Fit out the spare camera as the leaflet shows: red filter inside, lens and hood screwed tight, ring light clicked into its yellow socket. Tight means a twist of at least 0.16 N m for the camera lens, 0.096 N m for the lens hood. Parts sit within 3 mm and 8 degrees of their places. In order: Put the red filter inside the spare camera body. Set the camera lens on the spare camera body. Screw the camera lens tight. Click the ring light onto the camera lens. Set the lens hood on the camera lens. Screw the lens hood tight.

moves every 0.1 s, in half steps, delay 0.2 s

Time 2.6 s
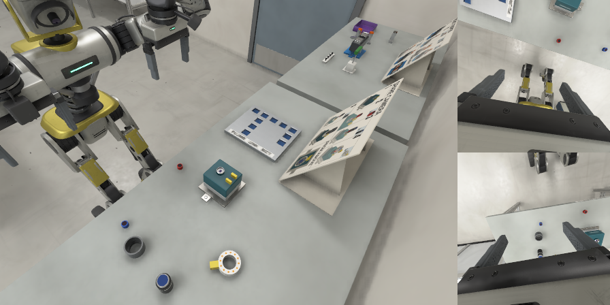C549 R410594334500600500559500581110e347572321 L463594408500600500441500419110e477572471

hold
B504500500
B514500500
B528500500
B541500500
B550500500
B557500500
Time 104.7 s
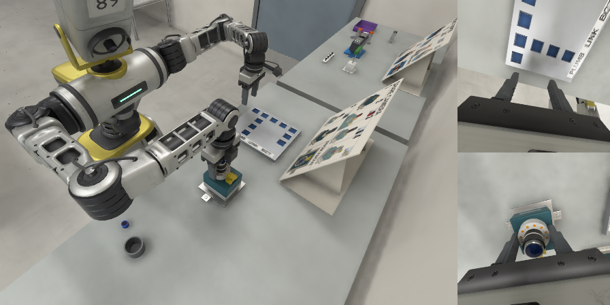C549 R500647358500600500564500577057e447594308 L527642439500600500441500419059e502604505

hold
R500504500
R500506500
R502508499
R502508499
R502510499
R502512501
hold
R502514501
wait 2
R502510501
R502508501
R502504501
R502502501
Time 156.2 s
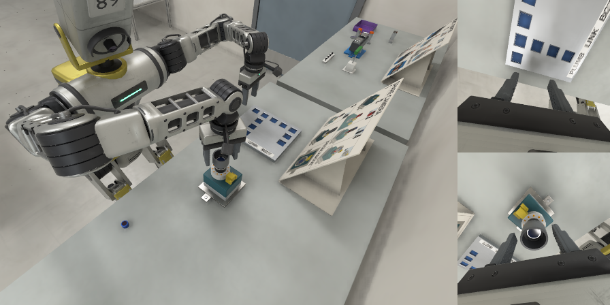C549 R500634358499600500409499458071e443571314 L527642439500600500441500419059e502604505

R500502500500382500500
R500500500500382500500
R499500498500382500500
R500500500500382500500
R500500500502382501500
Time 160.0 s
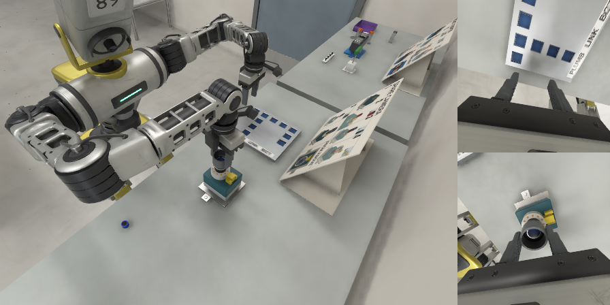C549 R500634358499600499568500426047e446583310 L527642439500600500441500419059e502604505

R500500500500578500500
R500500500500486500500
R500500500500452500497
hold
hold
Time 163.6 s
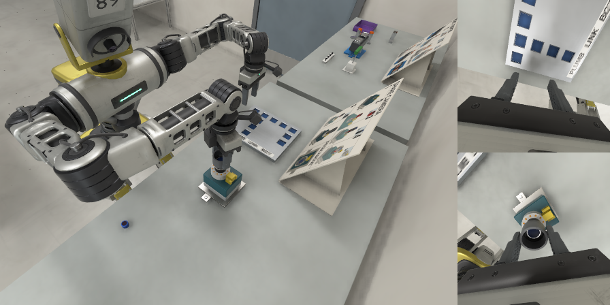C549 R500634358499600499548500412049e446582311 L527642439500600500441500419059e502604505

hold
R500500500500500500497
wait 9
R500500500500504500500
R500500500500514500500
R500500500500520500500
R500500500500518500500
R500500500500514500500
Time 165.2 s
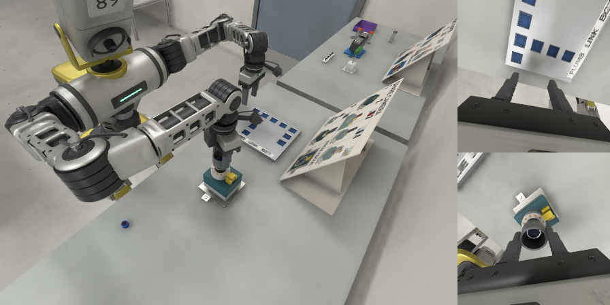C549 R500634358499600499544500410047e446582311 L527642439500600500441500419059e502604505

R500500500500510500500
R500500500500508500500
R500500500500498500500
R500500500500496500500
hold
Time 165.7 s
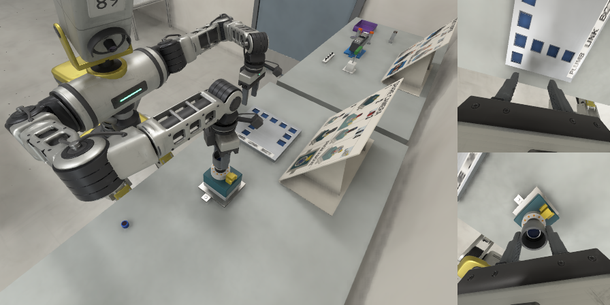C549 R500634358499600500533500406047e446581311 L527642439500600500441500419059e502604505

hold
hold
R500500500500500500524
hold
hold
hold
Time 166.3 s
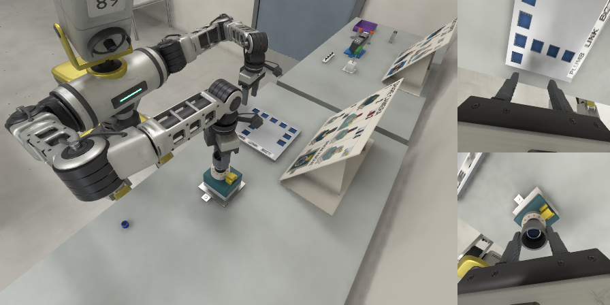C549 R500634358499600500534500406061e446582311 L527642439500600500441500419059e502604505

hold
R500474500500500500504
R500446500500500500509
R495430495
R486430487500500500506
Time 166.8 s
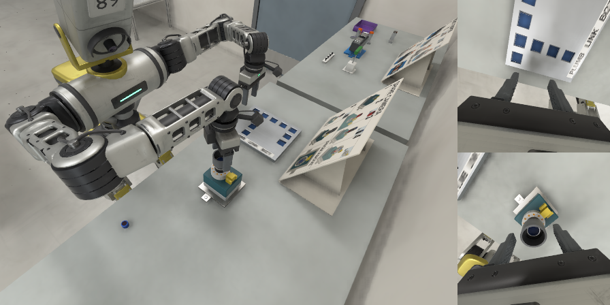C549 R500632358499600500534500406075e446581311 L527642439500600500441500419059e502604505

R471440471
R455454458500500500505
R447466450
R446474448500500500505
R446480448
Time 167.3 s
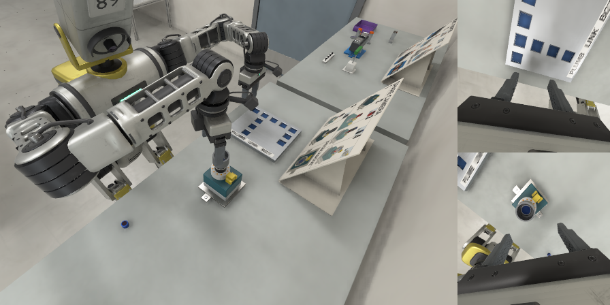C549 R492614350499600500534500406091e439573307 L527642439500600500441500419059e502604505

R444482449499500502504e442494464
R449484450e436482472
R455486456e442484479
R475492476e465494487
R492498492
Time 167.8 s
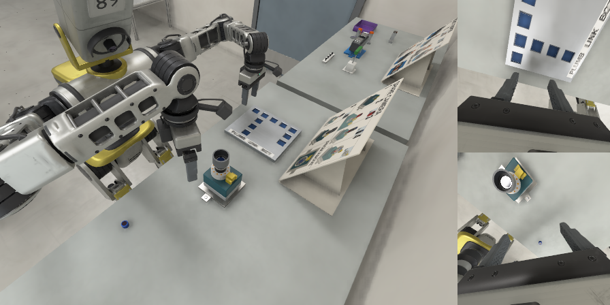C549 R479609338499600499534500406100e423571297 L527642439500600500441500419059e502604505

hold
R500500500500500500500
hold
hold
hold
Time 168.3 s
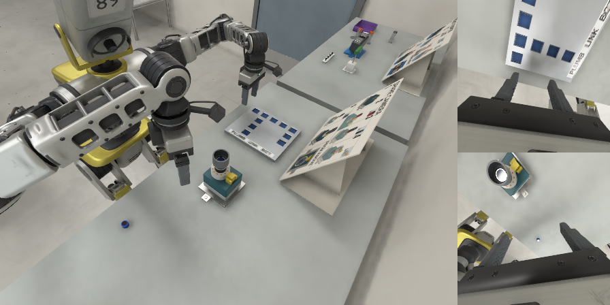C549 R476608334499600499534500406100e418570295 L527642439500600500441500419059e502604505

hold
hold
hold
hold
hold
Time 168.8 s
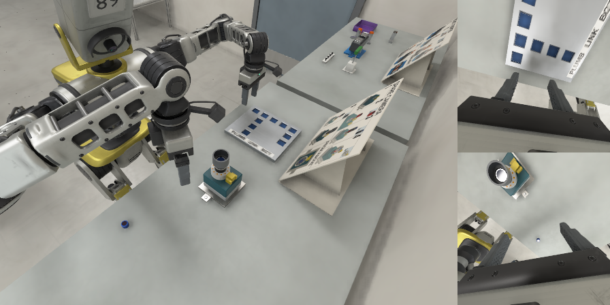C549 R476608334499600499534500406100e418570295 L527642439500600500441500419059e502604505

done
